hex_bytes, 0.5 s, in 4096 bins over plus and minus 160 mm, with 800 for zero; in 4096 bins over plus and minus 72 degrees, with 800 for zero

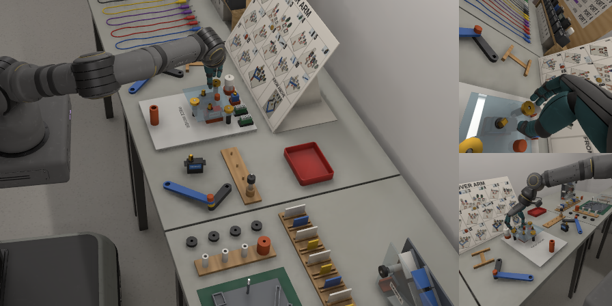R -5 1049 1332, 0 100 0, 24 0 97, 39, tips 13 14 104, 17 65 106, 4 66 105. Camera 1134, 3 71 71, 100 -4 0

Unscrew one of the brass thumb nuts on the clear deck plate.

7F47EA7FE7FC80287B82F800800800800800800800800800
